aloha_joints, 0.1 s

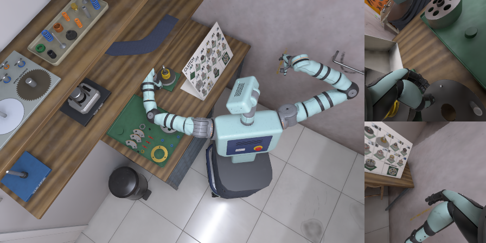R joints 84 103 -25 135 134 -108 95, 396 -266 1095, 0 0 -100, 100 0 0, 81, tips 13 -10 103, 18 89 104, 3 89 105. L joints 42 71 -7 77 133 -135 -56, 499 509 855, 19 38 -91, 31 85 42, 16, tips 13 -27 104, 20 -56 105, 5 -55 104. Torso joints 158. Base. Camera -341 274 2351, 35 5 -93, -9 -99 -8
[0.736, 1.240, -0.128, 1.342, 2.315, -2.352, -0.969, 0.20, 0.013, -0.027, 0.104, 0.020, -0.056, 0.105, 0.005, -0.055, 0.104, 1.458, 1.805, -0.430, 2.354, 2.347, -1.890, 1.665, 1.00, 0.013, -0.010, 0.103, 0.018, 0.089, 0.104, 0.003, 0.089, 0.105, 0.158, 0.000, 0.000, 0.000]

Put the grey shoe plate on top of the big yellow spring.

[0.778, 1.269, -0.189, 1.335, 2.359, -2.389, -0.927, 0.02, 0.012, -0.031, 0.103, 0.019, -0.049, 0.103, 0.005, -0.053, 0.104, 1.457, 1.807, -0.429, 2.355, 2.347, -1.888, 1.664, 1.00, 0.013, -0.010, 0.103, 0.018, 0.089, 0.104, 0.003, 0.089, 0.105, 0.158, 0.000, 0.000, 0.000]
